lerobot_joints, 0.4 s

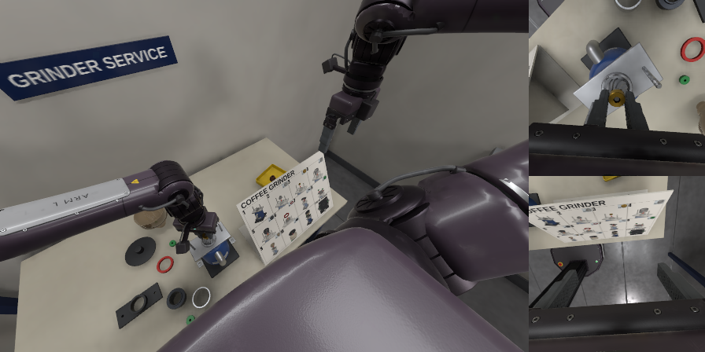R joints 28 140 -16 126 -77 46 112, 284 -427 464, 0 0 -100, 0 -100 0, 110. L joints 94 6 -110 95 -70 3 137, 406 -34 183, 0 0 -100, 67 74 0, 22. Torso joints 807. Base. Camera 115 -50 753, 50 -39 -77, -62 -79 0
{"right_j1.pos": 28.3, "right_j2.pos": 140.4, "right_j3.pos": -16.0, "right_j4.pos": 126.4, "right_j5.pos": -76.5, "right_j6.pos": 46.4, "right_j7.pos": 112.0, "right_grip.pos": 100, "left_j1.pos": 94.3, "left_j2.pos": 5.7, "left_j3.pos": -109.8, "left_j4.pos": 95.0, "left_j5.pos": -70.3, "left_j6.pos": 2.6, "left_j7.pos": 136.9, "left_grip.pos": 20, "t1.pos": 806.8, "forward.pos": 0.0, "left.pos": 0.0, "turn_left.pos": 0.0}

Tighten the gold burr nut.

{"right_j1.pos": 28.1, "right_j2.pos": 140.5, "right_j3.pos": -15.6, "right_j4.pos": 126.1, "right_j5.pos": -76.7, "right_j6.pos": 46.8, "right_j7.pos": 111.9, "right_grip.pos": 100, "left_j1.pos": 101.4, "left_j2.pos": 2.9, "left_j3.pos": -117.3, "left_j4.pos": 96.5, "left_j5.pos": -62.4, "left_j6.pos": 8.4, "left_j7.pos": 87.8, "left_grip.pos": 0, "t1.pos": 804.8, "forward.pos": 0.0, "left.pos": -0.1, "turn_left.pos": 0.0}
